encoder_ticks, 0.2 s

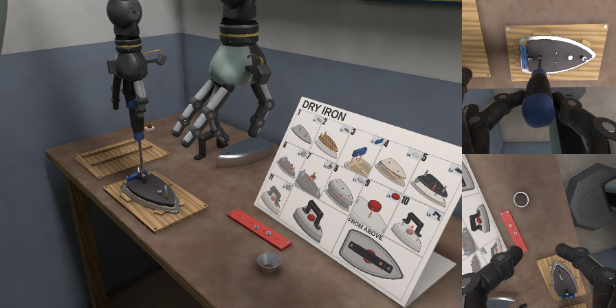R joints 125 63 -133 134 -72 3 1, 381 -311 304, 0 0 -100, -90 43 0, 36, tips 0 -28 145, 23 102 130, 0 26 146, -23 102 129. L joints 110 15 -129 110 -52 8 -104, 461 77 236, 0 0 -100, -26 -97 0, 23, tips 0 21 144, 23 -79 145, 0 -20 146, -23 -78 145. Torso joints 900. Base. Camera -101 -686 550, 70 57 -43, 63 -78 -1
3472,2769,540,3573,1227,2087,2056,36,0,-28,145,23,102,130,0,26,146,-23,102,129,3303,2214,577,3302,1455,2133,866,23,0,21,144,23,-79,145,0,-20,146,-23,-78,145,900,0,0,2048

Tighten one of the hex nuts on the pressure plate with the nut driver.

3472,2770,540,3573,1227,2087,2056,36,0,-28,145,23,102,129,0,26,146,-23,103,129,3306,2213,575,3303,1458,2136,812,8,0,-6,131,23,-78,145,0,21,123,-23,-78,145,900,0,0,2048
